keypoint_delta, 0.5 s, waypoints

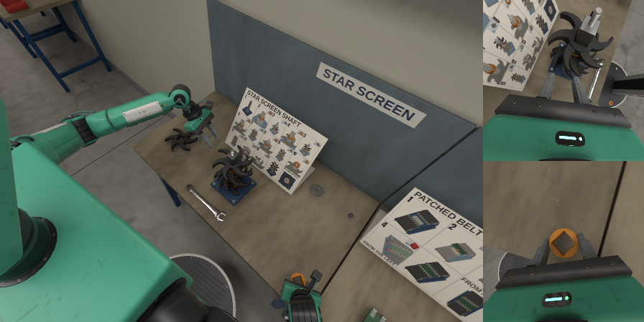R 209 907 99, 17 86 48, 94 0 -33, 56. L -101 737 583, 50 81 -29, -50 0 -87, 36. Base. Camera 956, 1 83 55, 100 -2 0

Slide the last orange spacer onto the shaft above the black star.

R430390641489501490465500524 L355579564540502554492502560 B500500500
